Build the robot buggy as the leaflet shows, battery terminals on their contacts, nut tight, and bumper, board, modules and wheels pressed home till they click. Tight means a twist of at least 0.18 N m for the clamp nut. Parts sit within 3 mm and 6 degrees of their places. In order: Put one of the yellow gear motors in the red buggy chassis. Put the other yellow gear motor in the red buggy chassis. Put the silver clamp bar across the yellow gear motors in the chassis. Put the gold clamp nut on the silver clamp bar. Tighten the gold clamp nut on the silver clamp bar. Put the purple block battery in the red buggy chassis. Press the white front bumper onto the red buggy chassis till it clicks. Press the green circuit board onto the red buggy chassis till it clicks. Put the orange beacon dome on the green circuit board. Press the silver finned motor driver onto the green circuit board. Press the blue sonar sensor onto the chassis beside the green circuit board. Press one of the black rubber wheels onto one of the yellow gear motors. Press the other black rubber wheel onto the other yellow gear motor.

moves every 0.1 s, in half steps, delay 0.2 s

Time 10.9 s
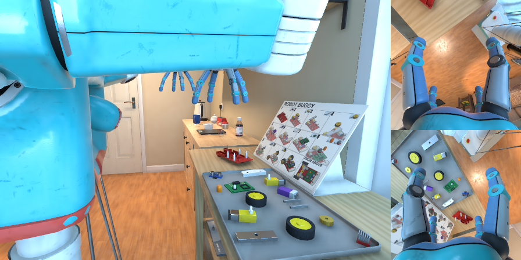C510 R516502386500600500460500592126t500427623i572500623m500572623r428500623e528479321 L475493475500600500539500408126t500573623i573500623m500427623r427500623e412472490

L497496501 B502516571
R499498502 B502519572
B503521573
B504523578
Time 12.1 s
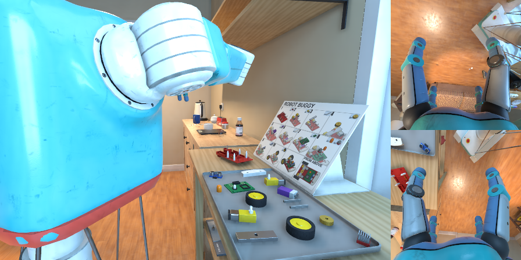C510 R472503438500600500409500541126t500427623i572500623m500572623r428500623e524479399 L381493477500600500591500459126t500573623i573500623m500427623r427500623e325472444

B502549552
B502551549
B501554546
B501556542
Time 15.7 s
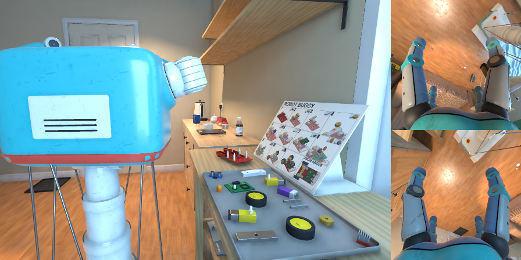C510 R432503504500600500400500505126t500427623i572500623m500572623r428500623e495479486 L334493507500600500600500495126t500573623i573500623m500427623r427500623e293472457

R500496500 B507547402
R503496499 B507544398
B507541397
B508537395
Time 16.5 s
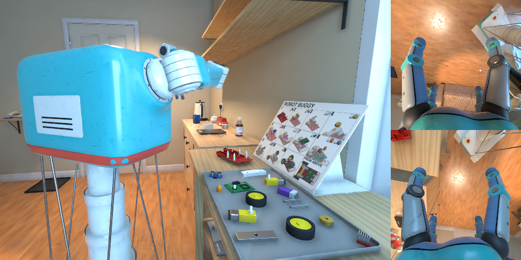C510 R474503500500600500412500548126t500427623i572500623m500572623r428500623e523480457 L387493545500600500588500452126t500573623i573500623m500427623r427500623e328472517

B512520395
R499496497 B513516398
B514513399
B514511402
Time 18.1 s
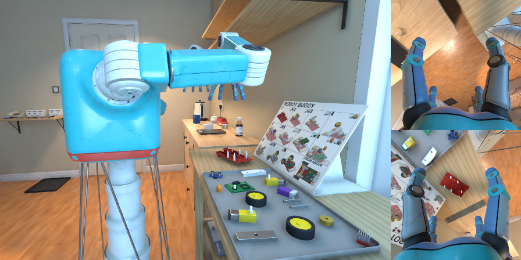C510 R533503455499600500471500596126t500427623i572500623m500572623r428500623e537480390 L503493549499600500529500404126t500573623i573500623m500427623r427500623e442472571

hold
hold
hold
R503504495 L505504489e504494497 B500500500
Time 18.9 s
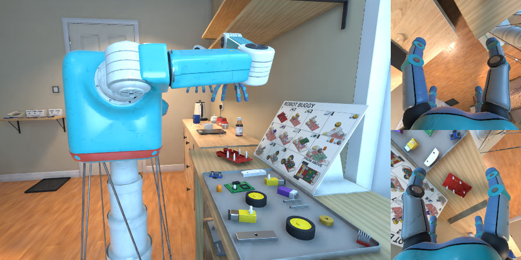C510 R535505453499600500472500596126t500427623i572500623m500572623r428500623e539479386 L508495545499600500527500404126t500573623i573500623m500427623r427500623e446469570

R518528467500504500500e511494454 L540528446500506500500e538484485
R518530467500506500500e509494453 L538530445501506498500
R516528468e507490454 L535528446499506497500
R514526467500504500500e505492458 L535528446498506499500
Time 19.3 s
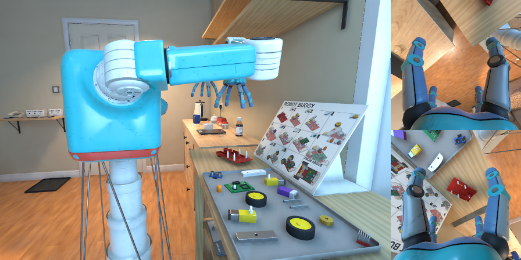C510 R539511445500600500476500597126t500427623i572500623m500572623r428500623e541477376 L515502533499600500523500403126t500573623i573500623m500427623r427500623e454467566

R515528465500504500500 L538528445500506500500e554514475
R518526464500504500500 L539526443500506500500
R515524465500504500500 L538524445501504498500
R512526466500506500500 L535526446500504500500
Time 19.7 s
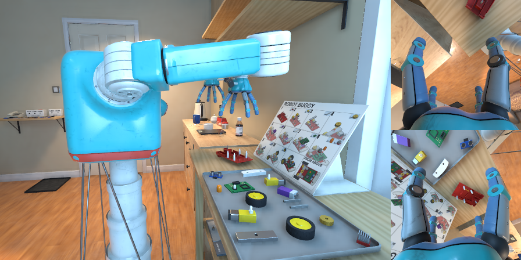C510 R542518438500600500479500598126t500427623i572500623m500572623r428500623e542478367 L524508521499600500518500402126t500573623i573500623m500427623r427500623e466470561

R513526469 L534524448500506500500
R514524471500504500500 L531522451
R511520477 L524518460499504497500
R506514483 L516512472
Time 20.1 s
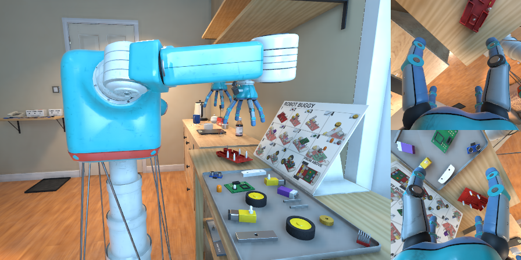C510 R546524431499600500483500598126t500427623i572500623m500572623r428500623e542482359 L532515509499600500515500401126t500573623i573500623m500427623r427500623e476473554

R503508488 L511508483500502500500
R501504494500502500500 L504502491
L500498496
R498496499
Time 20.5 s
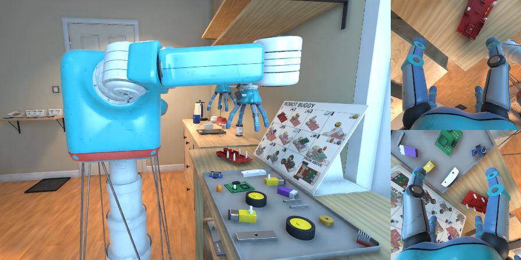C510 R547527428499600500484500599126t500427623i572500623m500572623r428500623e542483356 L534517504499600500513500401126t500573623i573500623m500427623r427500623e480475551

hold
hold
hold
R497496501 L497496501
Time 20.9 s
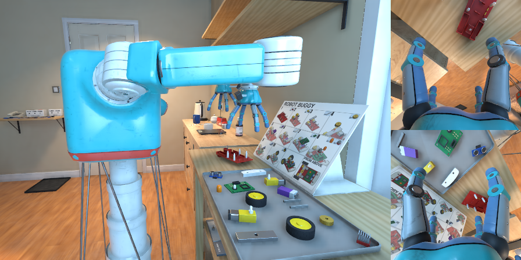C510 R547527428499600500484500599126t500427623i572500623m500572623r428500623e542483356 L534517504499600500513500401126t500573623i573500623m500427623r427500623e480475551

R497494501
hold
R498496499
L498496499
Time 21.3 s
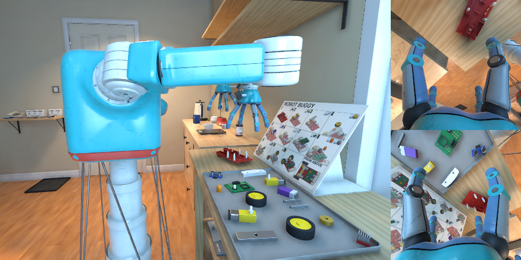C510 R547527428499600500484500599126t500427623i572500623m500572623r428500623e542483356 L534517504499600500513500401126t500573623i573500623m500427623r427500623e480474551

hold
Ri502500499r498500499
Ri508500496r492500496
Ri516500491r484500491
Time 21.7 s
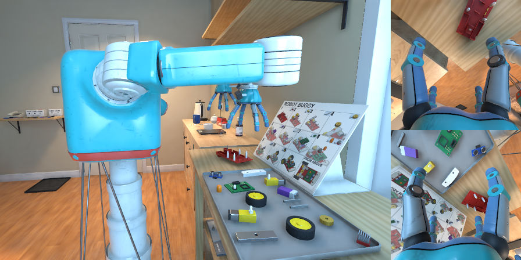C510 R547527428499600500484500599126t500427623i573500623m500572623r427500623e542483356 L534517504499600500513500401126t500573623i573500623m500427623r427500623e480474551

Ri516500491r484500491
Ri514500491r486500491
Ri510500493r490500493
Ri508500494r492500494
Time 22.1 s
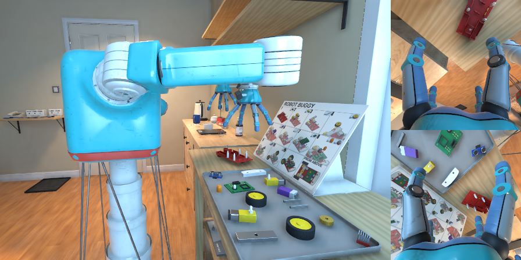C510 R547527428499600500484500599126t500427623i588500615m500572623r412500615e542483356 L534517504499600500513500401126t500573623i573500623m500427623r427500623e480474551

hold
hold
Li501500499r499500499
Li507500497r492500497
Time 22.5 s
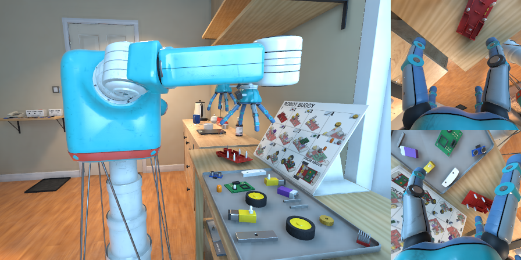C510 R547527428499600500484500599126t500427623i596500609m500572623r404500609e542483356 L534517504499600500513500401126t500573623i573500623m500427623r427500623e480474551

Li514500493r486500493
Li514500492r487500493
Li514500491r483500488
Li511500492
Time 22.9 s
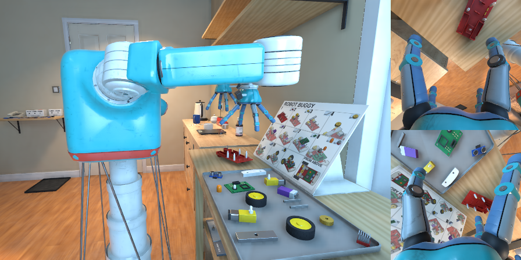C510 R547527428499600500484500599126t500427623i596500608m500572623r404500608e542483356 L534517504499600500513500401126t500573623i583500618m500427623r416500618e480474551

Li509500493r491500493
Li506500495
hold
R500502496t500509500m500492500 L498502495t500492500m500509500r499500499
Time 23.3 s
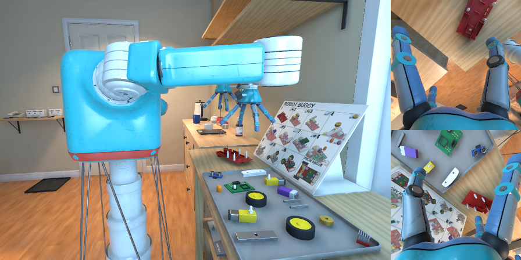C510 R547527428499600500484500599126t500427623i596500608m500572623r404500608e542483356 L534517504499600500513500401126t500573623i594500610m500427623r404500609e480474551

R501508489t500512500m500488500 L502510487t500488500m500512500
R507516481500502500500t500511500m500489500 L505522476t500489500m500511500
R512526475500504500500t500509499m500490499 L508532466t500491499m500510499
R515534469500506500500t500507500m500490500 L510540461t500493500m500511500
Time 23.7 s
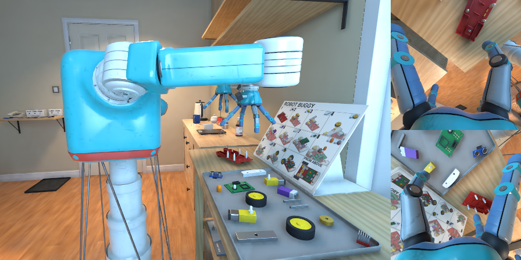C510 R548529426499600500484500599110t500438623i596500608m500562624r404500608e541484354 L535519502499600500513500401111t500562623i596500609m500438624r405500609e481476549

R516536463500506500500t500506500m500489500 L512548457t500494500m500511500
R518540462500506500500t500505500m500488500 L512554452t500495500m500512500
R518542462500506500500t500506500m500489500 L511554450t500494500m500512500
R518542462501506498500t500507500m500489500 L512552452t500493500m500512500
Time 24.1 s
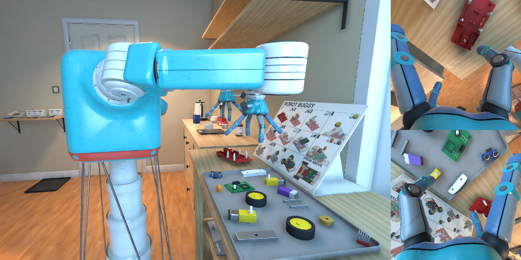C510 R552538418499600500489500599091t500446623i596500608m500550623r404500608e540489347 L538530492499600500513500401091t500554623i596500609m500450623r405500609e487482543

R518542462500506500500t500508500m500488500 L512550452t500492500m500512500
R514538467500506500500t500508500m500488500 L509546458t500492500m500512500
R512532470500506500500t500508500m500489500 L509540464t500492500m500507500
R509524478t500509500m500494500 L507530472t500491500m500505500
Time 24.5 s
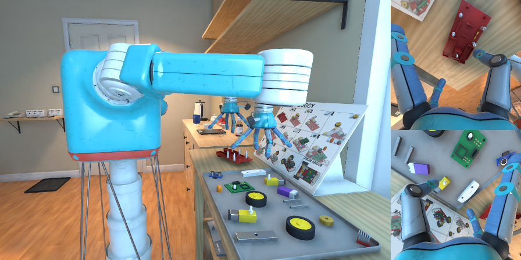C510 R556547410499600500494500600070t500454623i596500608m500537623r404500608e538493340 L540542482499600500513500401069t500546623i596500609m500463623r405500610e492488536

R506516483498502499500t500512500m500496500 L503518479t500488500m500504500
R503508490t500504500m500497499 L501508489t500494500m500502500
Rt500507498i499500501m500486496r501500501 L499502497t500493498i499500501m500514496r500500499
Rt500504500i499500500m500499500r501500500 Lt500497500i501500500m500501500r499500499
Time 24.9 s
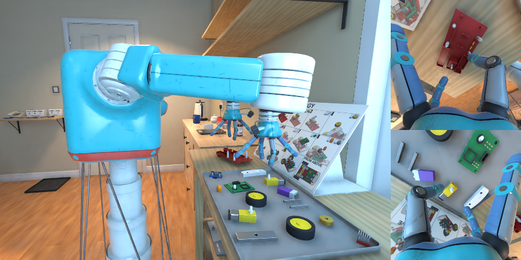C510 R557552406499600500495500600052t500466623i596500608m500531623r404500608e537495337 L542547478499600500513500401052t500534623i596500609m500469623r405500610e494491532

Rt500507498m500493498 Lt500493499i499500501m500508498r499500499
Rt500513496i497500502m500487495r503500502 Lt500487497i495500504m500514495r501500500
Rt500501501i502500498m500504501r498500498 Lt500499500i499500500m500496501r497500497
Ri502500498r498500498 Li503500497
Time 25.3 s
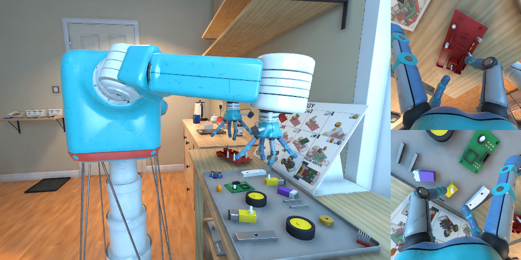C510 R557552406499600500495500600036t500473621i593500612m500522621r407500612e537495337 L542548478499600500513500401036t500527622i594500611m500477621r406500611e494491532

Rt500494503i502500498r498500498 Lt500506502i503500498r496500496
Ri502500498r498500498 Lr498500498
Ri502500498r498500498 Li503500497r498500498
Li503500497r498500498
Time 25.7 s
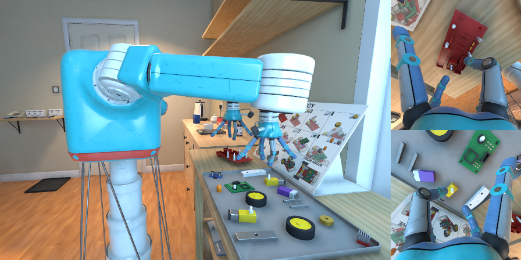C510 R557552406499600500495500600044t500471623i590500613m500528623r410500613e537495337 L542548478499600500513500401045t500529623i593500611m500471623r407500612e494491532

Ri504500497m500501500r496500497 Lr496500496
hold
hold
Ri503500497r497500497
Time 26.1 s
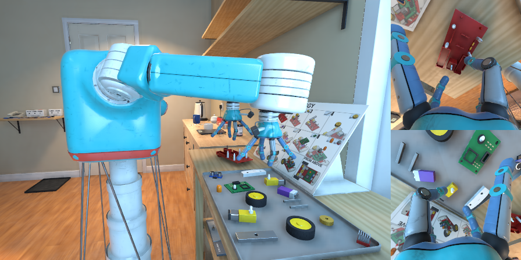C510 R557552407499600500495500600046t500470623i592500613m500529623r408500613e537495337 L542548478499600500513500401046t500530623i596500609m500470623r408500612e494491532

Ri503500497r497500497
Ri503500497r497500497
Ri502500498r498500498
hold
hold
Ri502500498r498500498
Ri502500498r498500498
Ri502500498r498500498
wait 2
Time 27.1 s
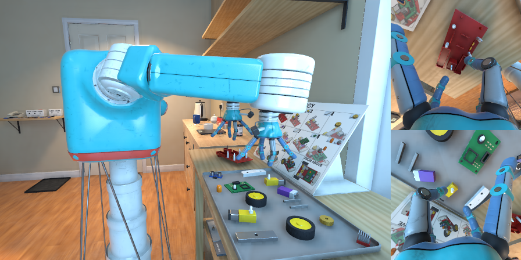C510 R557552406499600500495500600046t500470623i590500614m500530623r410500614e537495337 L542548478499600500513500401046t500530623i596500608m500470623r408500612e494491532

Ri504500497r496500497
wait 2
Ri503500497r497500497
Ri503500497r497500497
Ri503500497r497500497
